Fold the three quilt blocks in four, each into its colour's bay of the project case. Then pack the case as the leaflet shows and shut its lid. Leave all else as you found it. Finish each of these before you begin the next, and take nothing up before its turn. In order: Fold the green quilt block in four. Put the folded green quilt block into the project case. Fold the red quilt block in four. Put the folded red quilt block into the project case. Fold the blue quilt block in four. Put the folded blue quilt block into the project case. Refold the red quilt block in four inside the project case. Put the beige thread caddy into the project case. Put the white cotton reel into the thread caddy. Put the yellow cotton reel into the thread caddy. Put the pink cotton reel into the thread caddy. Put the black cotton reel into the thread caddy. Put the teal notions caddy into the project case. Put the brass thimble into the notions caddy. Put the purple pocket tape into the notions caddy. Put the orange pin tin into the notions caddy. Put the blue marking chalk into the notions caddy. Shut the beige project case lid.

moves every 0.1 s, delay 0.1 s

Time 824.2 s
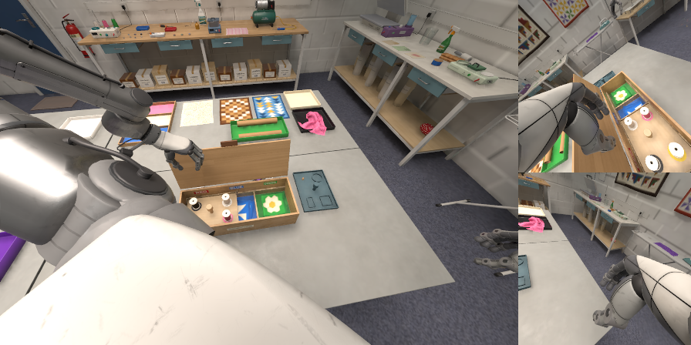C552 R649620279482597518571500570049t513518634i525583635m507584635r489584631e644520180 L437621350500600500401500483043t514479634i525420635m507420635r489419631e383500309 E536553

hold
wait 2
R500501499 L500501499
R500506499e500508501 L500506499e500508500
R500514499e500515500 L499514499e500516499
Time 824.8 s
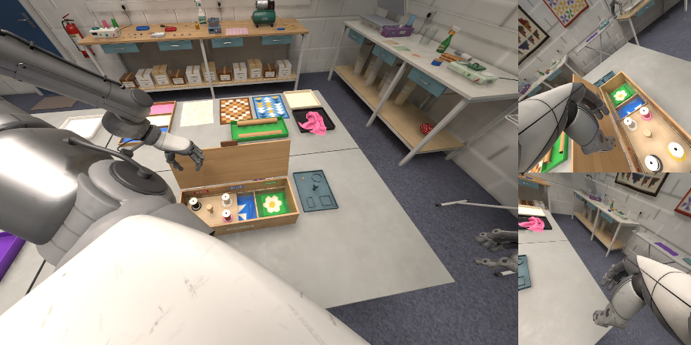C552 R649621279482597518571500570049t513518634i525583635m507584635r489584631e644520180 L437622350500600500401500483043t514479634i525420635m507420635r489419631e383500309 E536553

R499521499e500522501 L499521499e500522500
R499525499e501525502 L499525499e500525503
R499526499e502525502 L499526499e500526504
R500523499e501523502 L499524499e500524503
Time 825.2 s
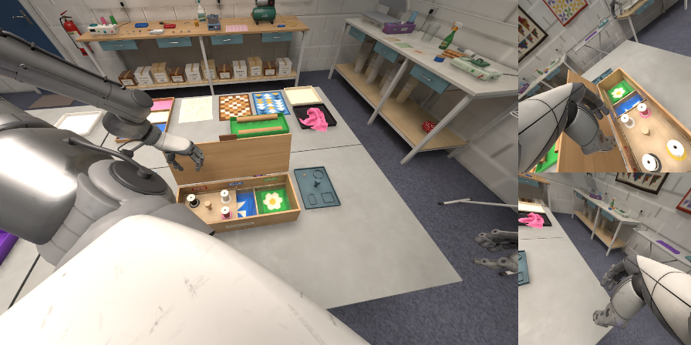C552 R649621279482597518571500570049t513518634i525583635m507584635r489584631e644520180 L437622350500600500401500483043t514479634i525420635m507420635r489419631e383499310 E536553

R500520499e500521501 L500521499e500522501
R500521499e501522501 L500520499e500522501
R499520499e500521501 L499519498e500520500
R499519499e500520501 L499519499e501520500
